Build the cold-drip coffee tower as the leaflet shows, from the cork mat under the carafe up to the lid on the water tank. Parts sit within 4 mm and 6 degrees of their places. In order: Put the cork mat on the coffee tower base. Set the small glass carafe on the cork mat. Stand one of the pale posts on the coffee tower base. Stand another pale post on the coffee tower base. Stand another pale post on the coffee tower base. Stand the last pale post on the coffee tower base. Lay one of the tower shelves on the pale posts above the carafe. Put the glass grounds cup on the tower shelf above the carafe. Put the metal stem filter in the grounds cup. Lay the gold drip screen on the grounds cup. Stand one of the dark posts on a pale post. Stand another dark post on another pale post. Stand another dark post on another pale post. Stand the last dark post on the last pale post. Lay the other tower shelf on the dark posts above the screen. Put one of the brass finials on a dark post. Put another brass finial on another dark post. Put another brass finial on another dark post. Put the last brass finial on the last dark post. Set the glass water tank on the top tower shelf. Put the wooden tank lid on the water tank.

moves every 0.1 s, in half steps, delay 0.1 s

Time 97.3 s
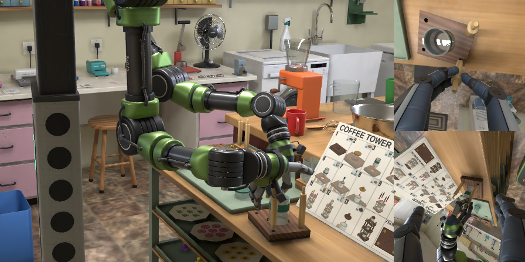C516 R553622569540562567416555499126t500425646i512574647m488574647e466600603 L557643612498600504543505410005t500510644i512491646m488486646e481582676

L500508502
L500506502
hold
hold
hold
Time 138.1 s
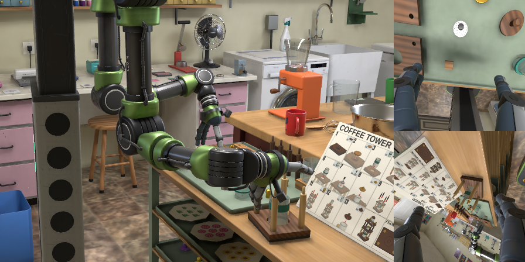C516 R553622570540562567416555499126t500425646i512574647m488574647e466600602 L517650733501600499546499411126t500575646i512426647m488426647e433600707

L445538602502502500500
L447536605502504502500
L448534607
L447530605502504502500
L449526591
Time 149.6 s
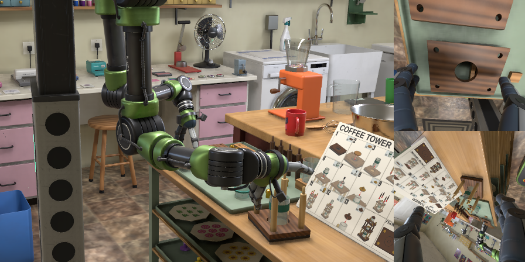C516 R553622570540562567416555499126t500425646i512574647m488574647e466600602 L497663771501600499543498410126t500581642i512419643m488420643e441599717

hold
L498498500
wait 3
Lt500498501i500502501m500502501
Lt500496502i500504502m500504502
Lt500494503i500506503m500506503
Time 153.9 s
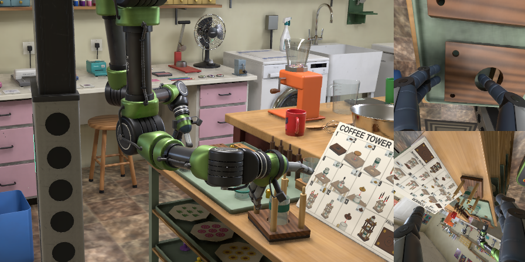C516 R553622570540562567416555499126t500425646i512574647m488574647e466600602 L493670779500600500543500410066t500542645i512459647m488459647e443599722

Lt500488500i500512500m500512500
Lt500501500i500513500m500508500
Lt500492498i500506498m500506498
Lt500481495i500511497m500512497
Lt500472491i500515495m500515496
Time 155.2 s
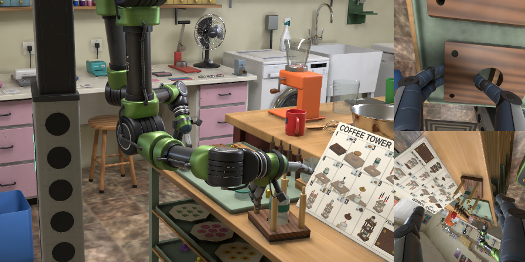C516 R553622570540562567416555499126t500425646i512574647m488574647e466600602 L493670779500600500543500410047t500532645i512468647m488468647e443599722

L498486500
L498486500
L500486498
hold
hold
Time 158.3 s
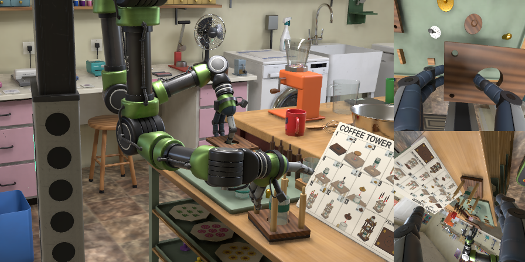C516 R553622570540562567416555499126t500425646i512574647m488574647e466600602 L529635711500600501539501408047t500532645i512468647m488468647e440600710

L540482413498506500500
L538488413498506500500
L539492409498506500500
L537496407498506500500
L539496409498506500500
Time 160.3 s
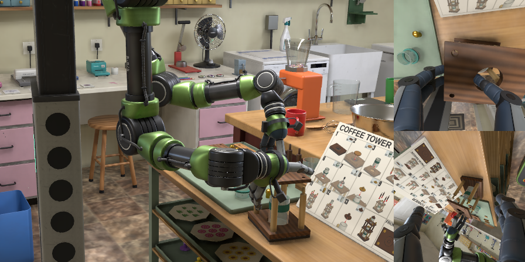C516 R553622569540562567416555499126t500425646i512574647m488574647e466600603 L559635643498600500525501403047t500532645i512468647m488468647e476590693

L501510494
hold
hold
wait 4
L497496504
hold
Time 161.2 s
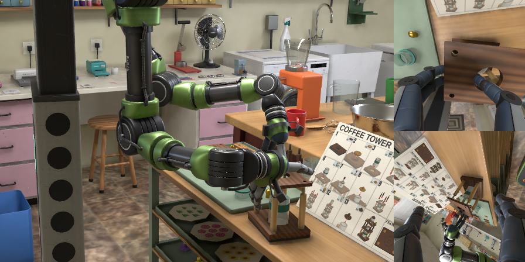C516 R553622569540562567416555499126t500425646i512574647m488574647e466600603 L559637642499600500525500403047t500532645i512468647m488468647e476589692

hold
hold
L496502501
L496506501
L496508501500498500500
L498508502
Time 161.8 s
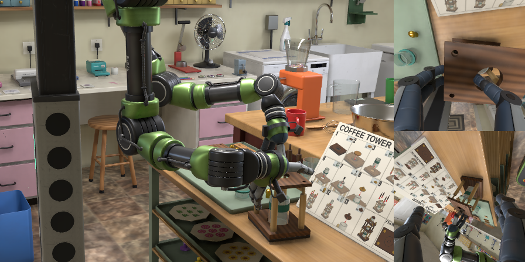C516 R553622569540562567416555499126t500425646i512574647m488574647e466600603 L559638642498600500525501403047t500532645i512468647m488468647e476589692

L498508502
L500508502
L500506502
L498504502
hold
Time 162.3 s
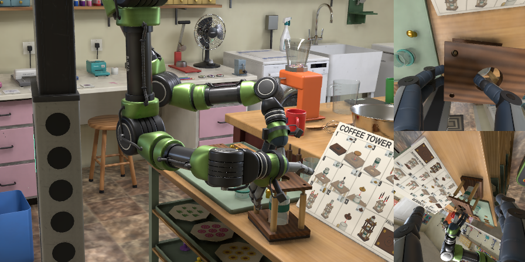C516 R553622569540562567416555499126t500425646i512574647m488574647e466600603 L559640642498600500526501404047t500532645i512468647m488468647e476589692

hold
hold
L498502502
L498506502
L498510502
L497510504
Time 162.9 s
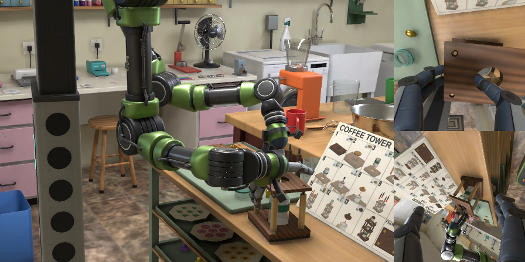C516 R553622569540562567416555499126t500425646i512574647m488574647e466600603 L559641642498600500526501404047t500532645i512468647m488468647e476590692

L497510504
L498512502
L496510499
L496510499
hold
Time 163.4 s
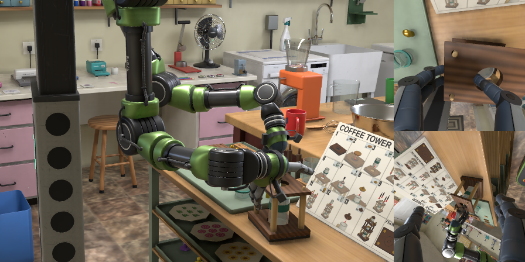C516 R553622569540562567416555499126t500425646i512574647m488574647e466600603 L559644642498600500526501404047t500532645i512468647m488468647e476590692

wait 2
Lt500488498i500511498m500511498
Lt500499500i500501500m500501500
Lt500501500i500498500m500498500
Lt500502500i500497500m500497500
Lt500503500i500497500m500497500
Lt500508500i500493500m500493500
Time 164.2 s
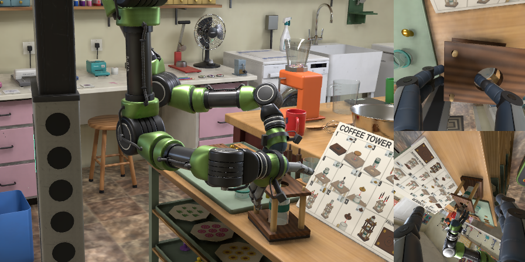C516 R553622569540562567416555499126t500425646i512574647m488574647e466600603 L559644642498600500526501404052t500534645i512466647m488466647e476590692

Lt500509500i500492500m500492500
hold
hold
hold
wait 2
L498490502
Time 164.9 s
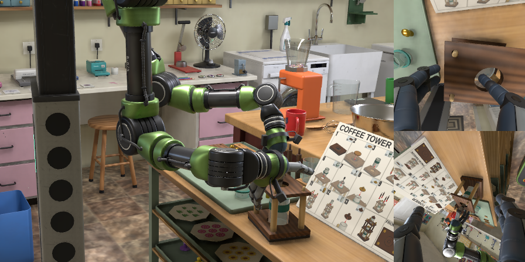C516 R553622569540562567416555499126t500425646i512574647m488574647e466600603 L559644642498600500526501404069t500544645i512457647m488457647e475590692

L498478502
L497462504
L495452507
L490446525500496498500
L482448550500492498500
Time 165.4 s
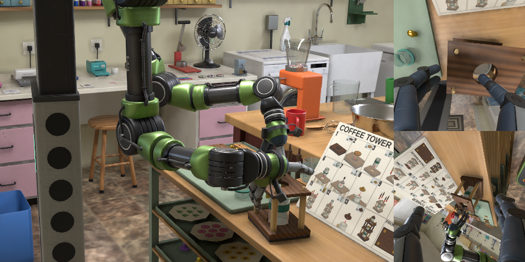C516 R553622569540562567416555499126t500425646i512574647m488574647e466600603 L559638643499600500526500404070t500544645i512457647m488457647e475590692

L471466578500486498500
L462488599500482500500
L456510610500480500500
L455522614500478500500
L458536611500480500500
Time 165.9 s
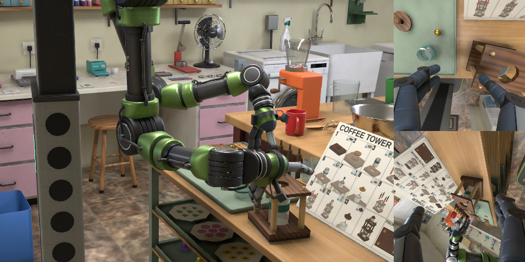C516 R553622570540562567416555499126t500425646i512574647m488574647e466600603 L552634661500600500537500407070t500544645i512457647m488457647e466595700

L463546605500482500500
L466558596502486500500
L472564585502488500500
L478564563502490500500
L483560544
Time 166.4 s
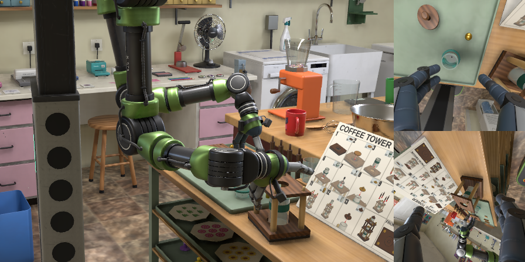C516 R553622569540562567416555499126t500425646i512574647m488574647e466600602 L545645683500600500548500413070t500544645i512457647m488457647e452599707

L488556524500496498500
L492554513500498498500
L493554505
L495550503
L496542501
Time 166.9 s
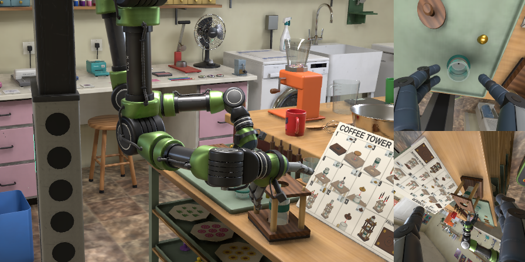C516 R553622569540562567416555499126t500425646i512574647m488574647e466600602 L543658687500600500551500414070t500544645i512457647m488457647e448599708

L496532501
L496520499
hold
hold
hold
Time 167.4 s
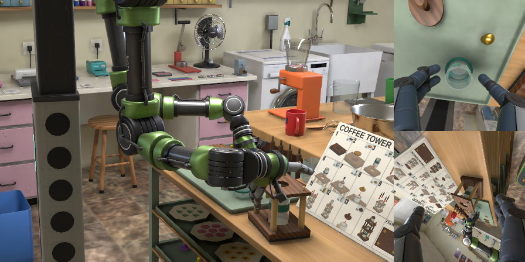C516 R553622570540562567416555499126t500425646i512574647m488574647e466600602 L543663687500600500551500414070t500544645i512457647m488457647e448599708

Lt500495501i500504500m500504500
Lt500487501i500512500m500512500
Lt500488500m500512500
Lt500488500i500512500m500512500
Lt500487500i500513500m500512500
Lt500498500i500502500m500501500
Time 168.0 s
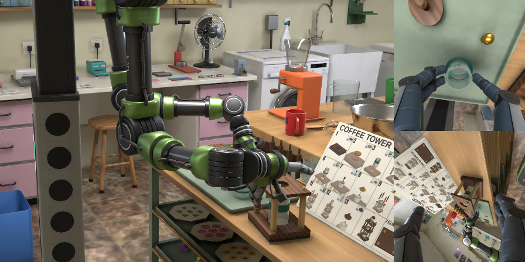C516 R553622570540562567416555499126t500425646i512574647m488574647e466600602 L543663687500600500551500414043t500530646i512470647m488470647e448599708

Lt500494497i500504498m500504498
Lt500488496i500508497m500509497
Lt500485495i500511497m500512497
hold
Lt500485496i500512497m500513497
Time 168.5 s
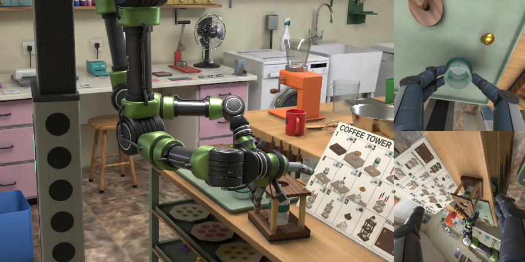C516 R553622570540562567416555499126t500425646i512574647m488574647e466600602 L543663687500600500551500414040t500528645i512471647m488471646e448599708

Lt500486496
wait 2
L498490502
L498480502
L498466500
L501454496
L501434492
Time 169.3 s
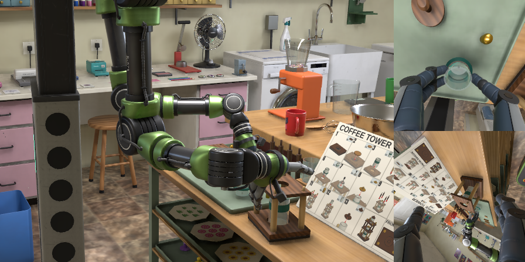C516 R553622570540562567416555499126t500425646i512574647m488574647e466600602 L543661687500600500551500414040t500528645i512471646m488471646e448599708

L502416490
L502398486
L503386482
L506384473
L510390463
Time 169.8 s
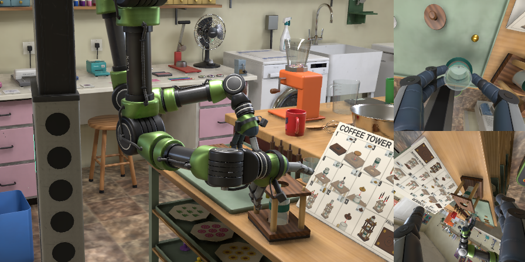C516 R553622570540562567416555499126t500425646i512574647m488574647e466600602 L544643684501600500551500414040t500528645i512471646m488471646e449599707

L519404444500502502500
L525422423500504502500
L531448406502508502500
L535474394502508500500
L538490393500508500500
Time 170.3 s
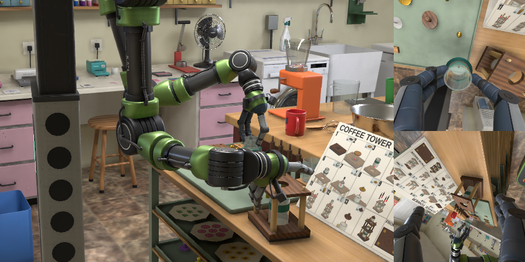C516 R553622570540562567416555499126t500425646i512574647m488574647e466600602 L548623671500600500549500413040t500528645i512471646m488471646e461597703

L537496395500508500500
L537496397500508500500
L537498397500508500500
L535498398500506500500
L530498404500506500500
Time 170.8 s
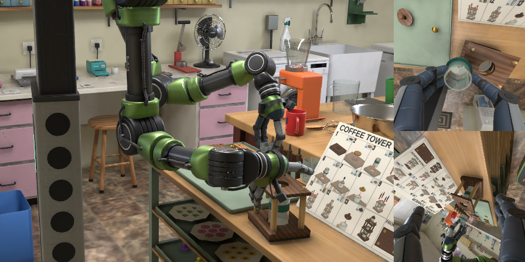C516 R553622569540562567416555499126t500425646i512574647m488574647e466600603 L557622648499600502543502410040t500528645i512471646m488471646e474591694

L523502419500506500500
L516510438
L508520461
L504526476498502498500
L500528490
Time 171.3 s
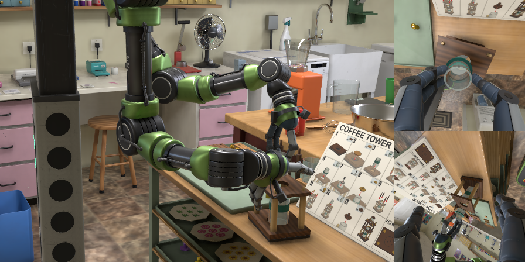C516 R553622569540562567416555499126t500425646i512574647m488574647e466600603 L563624631498600502540503408040t500528645i512471646m488471646e482585685

L499524496
L496516499
hold
hold
hold
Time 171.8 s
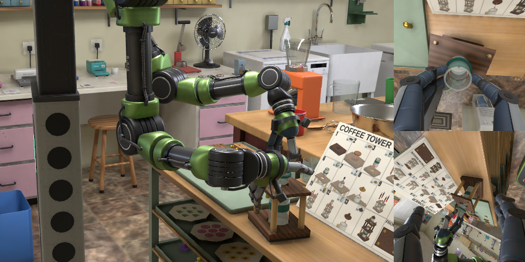C516 R553622569540562567416555499126t500425646i512574647m488574647e466600603 L563629629499600502539502408040t500528645i512471646m488471646e481585685

L499500504
L499502506498500500500
L499504506
L499506506
L497506504
L498508502
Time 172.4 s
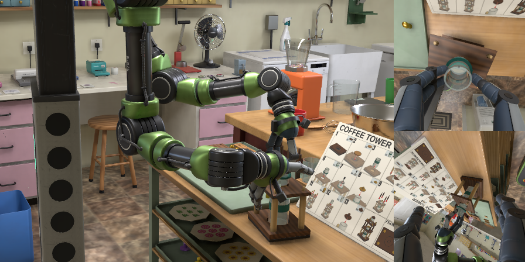C516 R553622569540562567416555499126t500425646i512574647m488574647e466600603 L563630630499600501539502408040t500528645i512471646m488471646e481585685

L498506502
L498506502
hold
hold
hold
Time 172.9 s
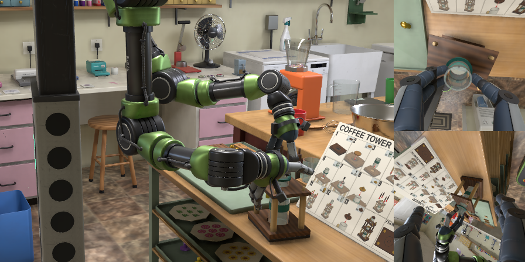C516 R553622569540562567416555499126t500425646i512574647m488574647e466600603 L563632630499600501539502408040t500528645i512471646m488471646e481585685

L496504501
L496510501
L496516501
L496516499
L498518500
L498516500
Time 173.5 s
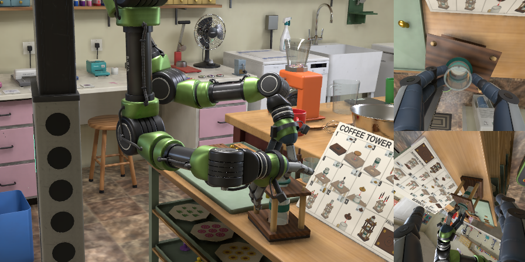C516 R553622569540562567416555499126t500425646i512574647m488574647e466600603 L563634630499600501539502408040t500528645i512471646m488471646e480586685

hold
L498504502
L498504502
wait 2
L498502502t500493499i500506499m500507499
Lt500501500i500501500m500501500
Lt500502500i500499500m500499500
L498500502t500502500i500497500m500497500
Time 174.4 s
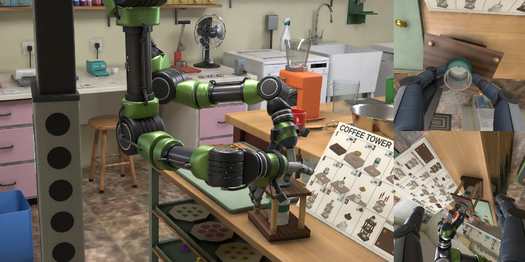C516 R553622569540562567416555499126t500425646i512574647m488574647e466600603 L563636630499600501539502408041t500528645i512471646m488470647e480586685

L498494502t500503500i500496500m500496500
L498482502t500508500i500492500m500492500
L497468504t500509500i500492500
L499458504t500507500
L499458504t500504501
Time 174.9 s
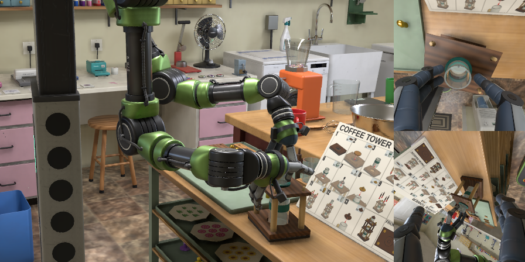C516 R553622569540562567416555499126t500425646i512574647m488574647e466600603 L563634630499600501539501408056t500536645i512463647m488463647e480586685

L500464502
L498478502m500499500
hold
hold
hold
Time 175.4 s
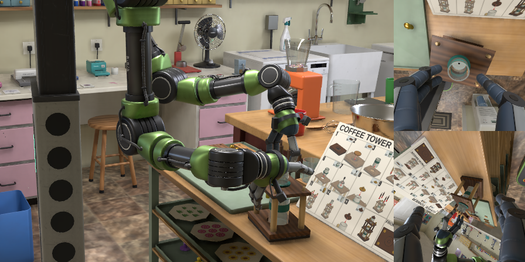C516 R553622569540562567416555499126t500425646i512574647m488574647e466600603 L563628630499600501539501408063t500541646i512461646m488461647e481585685

L494498509t500496500i500504500m500504500
L493498521500498500500t500488500i500512500m500512500
L487496544498496500500t500488500i500512500m500512500
L479494566498494498500t500489500i500511500m500511500
L473494589498494498500t500495499i500503500m500504500
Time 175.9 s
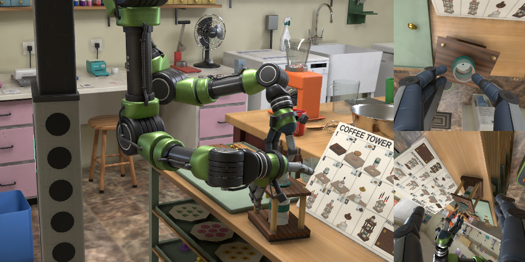C516 R553622569540562567416555499126t500425646i512574647m488574647e466600603 L562627634499600501541501409042t500530646i512471647m488471647e480586687

L471496605500494500500t500497500i500503500m500503500
L471500617500492500500t500495499i500503500m500503500
L470504621500492500500t500491497i500507498m500506498
L470510623500492500500t500498500i500502500m500502500
L470514623500490500500t500503501i500499500m500499500
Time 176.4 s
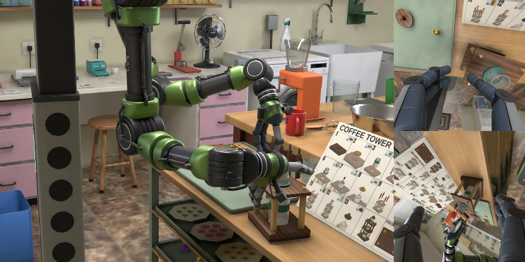C516 R553622570540562567416555499126t500425646i512574647m488574647e466600603 L556627658500600500546500411025t500520644i512478646m488478646e470593698

L470522623500488500500i500498501m500498501
L469528619500484500500
L471534615502482500500
L472536611502482500500
L474538609502482500500
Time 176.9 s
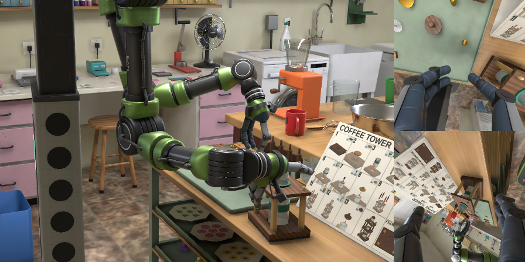C516 R553622569540562567416555499126t500425646i512574647m488574647e466600602 L550633684500600499555499416031t500525645i512476647m488476647e458597706

L474540611502484500500
L476538612502484500500
L475536614500484500500
L473536615500484500500
L473536617500484500500
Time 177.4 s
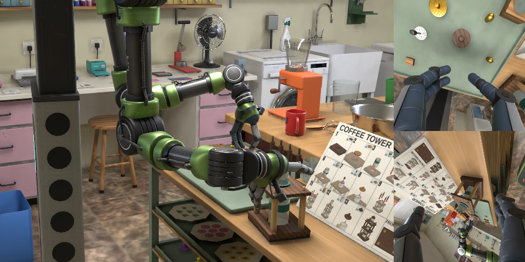C516 R553622570540562567416555499126t500425646i512574647m488574647e466600602 L545642708500600499565499424031t500525645i512476647m488476647e450599710

L473540617502484500500
L475540614502482500500
L479542606502482498500
L482542598502482498500
L484544576502488500500
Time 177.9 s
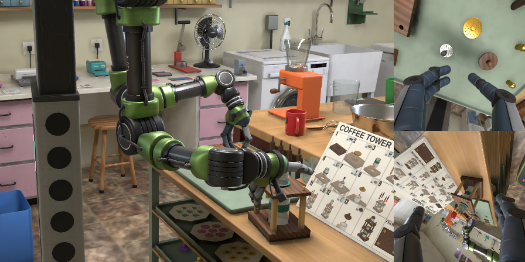C516 R553622570540562567416555499126t500425646i512574647m488574647e466600602 L540650733500600499574499433031t500525645i512476647m488476647e447599713

L487546557
L489542531
L493534515
L495520503
hold
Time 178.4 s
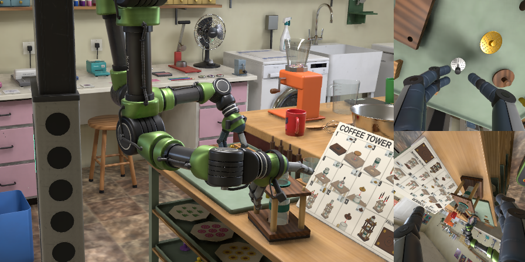C516 R553622570540562567416555499126t500425646i512574647m488574647e466600602 L538660742500600500577500436031t500525645i512476647m488476647e448599715

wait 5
L500498500
hold
hold
L498504500
L498510500
L498518498
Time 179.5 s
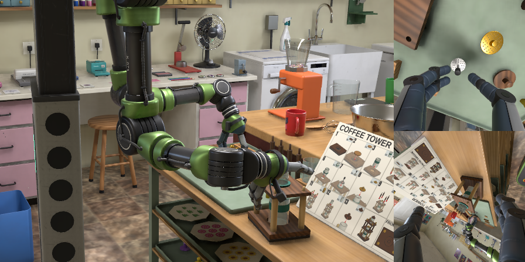C516 R553622570540562567416555499126t500425646i512574647m488574647e466600602 L538660742500600500577500436031t500525645i512476647m488476647e448599715

L496522497
L496522499
L496518499
L496512501
hold
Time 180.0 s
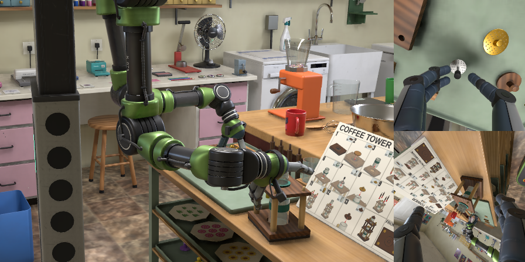C516 R553622570540562567416555499126t500425646i512574647m488574647e466600602 L538665742500600500577500436031t500525645i512476647m488476647e448599715

hold
hold
Lt500496500i500504500m500504500
Lt500495500i500505500m500505500
Lt500495500i500505500m500505500
Lt500495500i500505500m500505500
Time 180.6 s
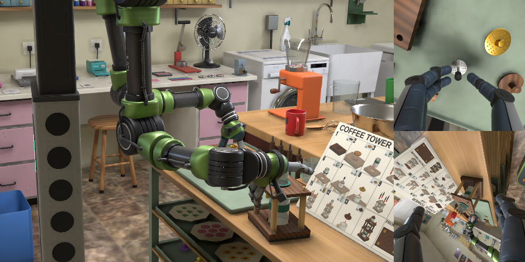C516 R553622570540562567416555499126t500425646i512574647m488574647e466600602 L538666742500600500577500436026t500522645i512479647m488479647e448599715

Lt500495500i500505500m500505500
Lt500495500i500505500m500505500
Lt500495500i500505500m500505500
Lt500495500i500505500m500505500
Lt500495500i500505500m500505500
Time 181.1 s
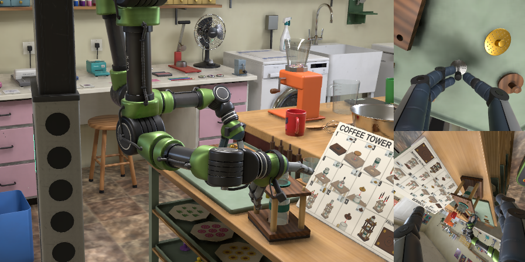C516 R553622570540562567416555499126t500425646i512574647m488574647e466600602 L538666742500600500577500436011t500514646i512486647m488486647e448599715

Lt500495500i500505500m500505500
Lt500499500i500505500m500505500
Li500500499m500506500
Lt500496499i500503499m500502499
Lt500492497i500505498m500504498
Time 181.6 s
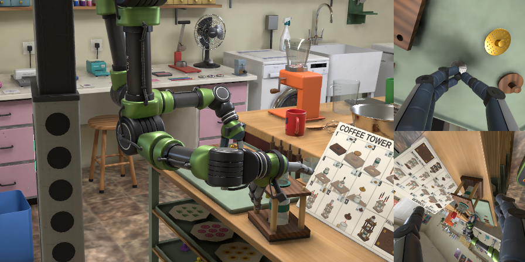C516 R553622570540562567416555499126t500425646i512574647m488574647e466600602 L538665742500600500577500436003t500511646i512490647m488492648e448599715

Lt500493497i500505498
Lt500495498i500504498m500503498
hold
hold
L498490500
